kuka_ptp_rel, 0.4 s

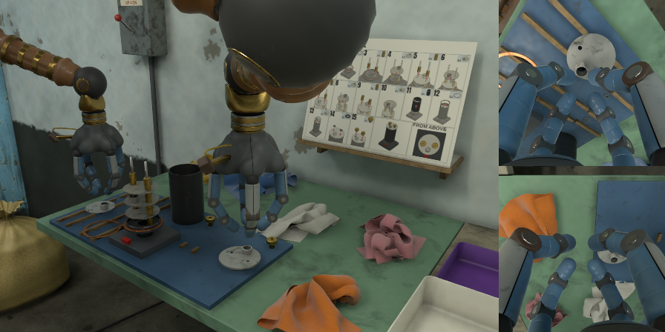R joints 76 61 -116 114 52 -81 2, 510 -326 170, 0 0 -100, 71 71 0, 30, tips 0 -25 179, 24 0 179, -1 25 179, -25 0 179. L joints 54 61 -120 99 54 -68 -32, 559 219 90, 0 0 -100, 3 100 0, 30, tips 0 25 179, 25 0 179, 0 -25 179, -25 0 178. Torso joints 622. Base. Camera -64 -776 540, 74 58 -33, 61 -79 0

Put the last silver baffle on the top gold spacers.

L: PTP_REL {A1 -0.29, A2 -0.35, A3 -0.07, A4 -0.84, A5 0.15, A6 0.20, A7 -0.42}
